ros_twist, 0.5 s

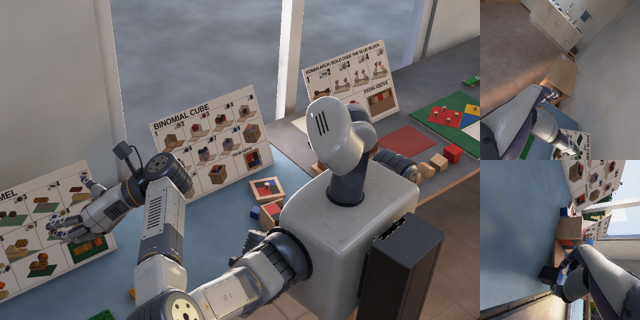R 337 -187 784, -39 -50 -78, 79 -62 0, 14, tips 15 25 124, 15 65 125, 7 43 71, -10 40 63, -21 40 57. L 403 438 1355, 93 16 -34, 28 -89 35, 96, tips 15 12 123, 21 -106 124, 4 -106 125, -13 -107 122, -28 -104 102. Base. Camera -484 860 2225, 54 -55 -63, -71 -71 1

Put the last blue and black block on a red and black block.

right_twist: {linear: {x: -0.014, y: -0.021, z: 0.076}, angular: {x: 0.42, y: -0.40, z: -0.38}}
right_gripper: {position: 0.000}
right_thumb: {thumb_x: 0.000, thumb_y: 0.000, thumb_z: 0.000}
right_index: {index_x: 0.000, index_y: 0.000, index_z: 0.000}
right_middle: {middle_x: 0.000, middle_y: 0.000, middle_z: -0.008}
right_ring: {ring_x: 0.000, ring_y: 0.001, ring_z: -0.008}
right_little: {little_x: -0.001, little_y: 0.000, little_z: -0.004}
left_twist: {linear: {x: 0.000, y: 0.000, z: 0.000}, angular: {x: 0.00, y: 0.00, z: 0.00}}
left_gripper: {position: 0.096}
left_thumb: {thumb_x: 0.000, thumb_y: 0.000, thumb_z: 0.000}
left_index: {index_x: 0.000, index_y: 0.000, index_z: 0.000}
left_middle: {middle_x: 0.000, middle_y: 0.000, middle_z: 0.000}
left_ring: {ring_x: 0.000, ring_y: 0.000, ring_z: 0.000}
left_little: {little_x: 0.000, little_y: 0.000, little_z: 0.000}
cmd_vel: {linear: {x: 0.000, y: 0.000}, angular: {z: 0.000}}
